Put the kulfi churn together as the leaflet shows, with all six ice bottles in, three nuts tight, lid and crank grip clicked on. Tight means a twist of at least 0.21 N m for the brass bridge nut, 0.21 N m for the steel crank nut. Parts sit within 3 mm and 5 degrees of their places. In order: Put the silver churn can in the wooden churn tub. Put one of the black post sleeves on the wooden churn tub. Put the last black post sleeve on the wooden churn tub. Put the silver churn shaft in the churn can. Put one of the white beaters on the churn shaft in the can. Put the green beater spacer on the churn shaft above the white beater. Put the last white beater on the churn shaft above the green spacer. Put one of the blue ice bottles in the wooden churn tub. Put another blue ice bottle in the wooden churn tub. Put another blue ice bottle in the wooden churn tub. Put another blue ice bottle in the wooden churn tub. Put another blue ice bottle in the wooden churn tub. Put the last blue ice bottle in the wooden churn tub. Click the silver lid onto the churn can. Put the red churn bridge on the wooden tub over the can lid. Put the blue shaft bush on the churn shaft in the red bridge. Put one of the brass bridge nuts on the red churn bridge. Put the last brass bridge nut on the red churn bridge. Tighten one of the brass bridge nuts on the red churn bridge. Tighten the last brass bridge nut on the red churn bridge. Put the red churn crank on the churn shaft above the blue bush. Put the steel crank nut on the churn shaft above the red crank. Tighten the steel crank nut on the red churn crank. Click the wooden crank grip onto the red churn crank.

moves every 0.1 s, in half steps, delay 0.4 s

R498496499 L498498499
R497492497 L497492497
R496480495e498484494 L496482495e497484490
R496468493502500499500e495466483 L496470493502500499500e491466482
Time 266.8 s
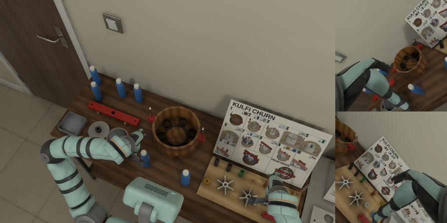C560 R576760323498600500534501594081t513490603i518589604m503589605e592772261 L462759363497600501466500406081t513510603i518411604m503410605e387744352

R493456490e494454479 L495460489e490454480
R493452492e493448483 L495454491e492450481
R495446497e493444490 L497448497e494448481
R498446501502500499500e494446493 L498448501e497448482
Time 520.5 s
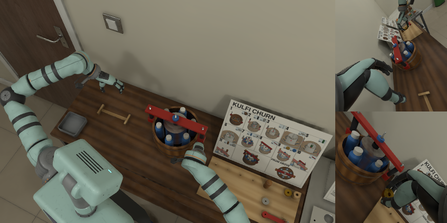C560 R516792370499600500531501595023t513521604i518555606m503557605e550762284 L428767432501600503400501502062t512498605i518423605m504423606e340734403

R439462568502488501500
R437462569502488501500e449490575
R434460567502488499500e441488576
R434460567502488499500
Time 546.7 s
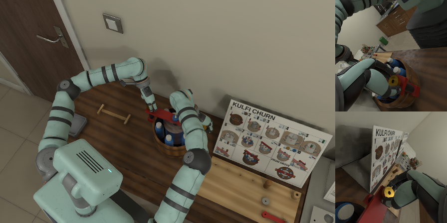C560 R526786396500600502591501458023t512521604i518557605m503557606e513725334 L468787423502600502443500582023t513479604i518443605m503443605e388745419

R499496496500400500500t500498500i500502500m500502500 L499498498500400500500t500502500i500499500m500498500
R500496494501396502500t500497500i500502500m500503500 L499496498500394500500t500503500i500498500m500497500
R501496496501396502500t500495500i500505500m500506500 L499496496499394498500t500504500i500496500m500495500e464446485
R501498498502394501500t500496500i499504500m500504500 L501498496501394498500i499496500m500496500
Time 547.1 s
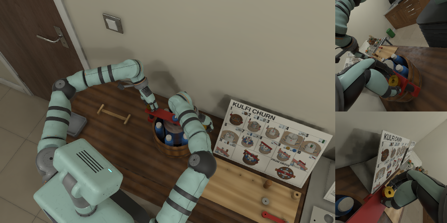C560 R526786396500600501598500483026t513520605i519559606m503559606e516724331 L468787424501600502423499564026t512480604i519441606m503442606e384744419

R501498498502394501500i499502500 L501496496502394499500
R503498495501394502500 L501494498499394498500i499499500
R503500495501394502500 L501496498501394498500i500501500
R501500498501396502500 L501496498502394499500i500501500
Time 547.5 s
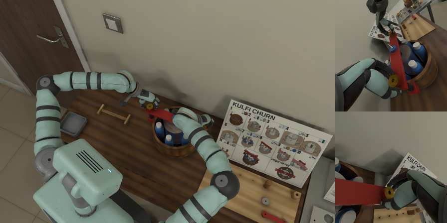C560 R525786396499600500581501559034t513517605i518563606m503563606e534729317 L467788424498600502401499489033t512483604i519437606m503438606e372735417

R502498499501396502500 L502494499502394501500
R502498499501394502500 L499496498502392501500
R502498499499394504500 L499496498502392501500e609446460
R498498499499394504500 L499494498501394504500
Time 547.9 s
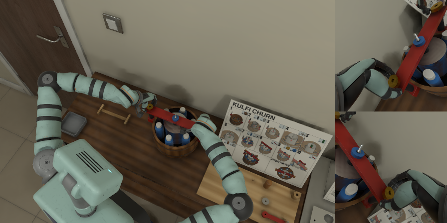C560 R525786397500600499513501599037t513515605i517564606m503564606e544740303 L467788424498600500439499421036t512484604i518436606m503436606e377726415

R496498499501394502500 L498494499501394504500
R496498499500394500500e431510599 L495500497501394504500e611462425
R496498499500418500500 L498496499502416501500e595458418
R495500497500462500500e460502547 L500488500504460499500
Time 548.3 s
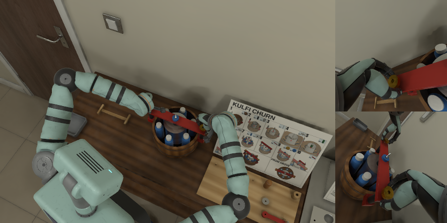C560 R526786397500600498437501578037t513515605i517564606m503564606e544750306 L467788424498600498515499401036t512485604i518436606m503436606e397716410

hold
hold
R495496497498500499500
hold
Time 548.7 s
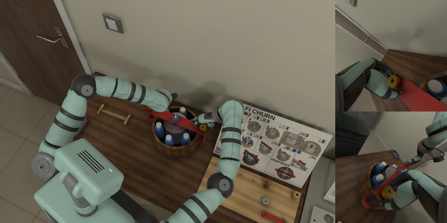C560 R525786397499600500403499523037t513515605i517564606m503564606e533753323 L467788424499600498573499432036t512485604i518437606m503436606e418706395

hold
Rt500506500i500494500m500494500 L499498498501500502500t500495500i500506500m500506500
R497496497499502498500 L497496497501502502500
R498496494499504498500t500506500i500494500m500494500e497510503 L497496497500504500500i500506500m500506500
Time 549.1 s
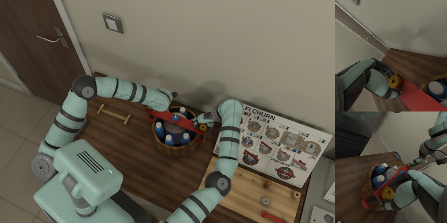C560 R525786397500600499402500521037t513515605i517564606m503564606e531753324 L467787423499600498574500433036t512485604i518437606m503436606e420706394

R498496494500506500500t500501500i500498500m500499500e499514502 L498498499500506500500t500496500i500504500m500504500
R498496499500512500500t501512497i500491498m501496498 L498498499500512500500t501494499i500506499m500502499
R498498499500524500500t502524492i500484495m501492497 L498498499500524500500t502482495i500513496m500505498
R497498497500558500500t503527489i499482493m501491496 L498496499500556500500t503472489i499519493m500508496
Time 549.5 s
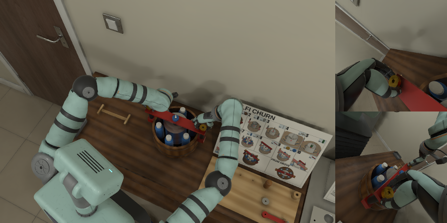C560 R525786397501600499402501522028t513519605i517559606m503559606e531753324 L467787423498600498573500432027t512481604i518441606m503441606e420706393

R497496497500590500500t503524491i499484494m500493497 L498496499498588501500t502476491i499517494m500507497
R497496497500604500500i499483495m500492498 L498496499500604500500t502477492m501507498
R498496499502608499500t503522493i499483495 L498496499499606498500t501479493
R498496499502608499500t503521493i499484495m500492498 L498498499499606498500t501480494i500515495m501506498
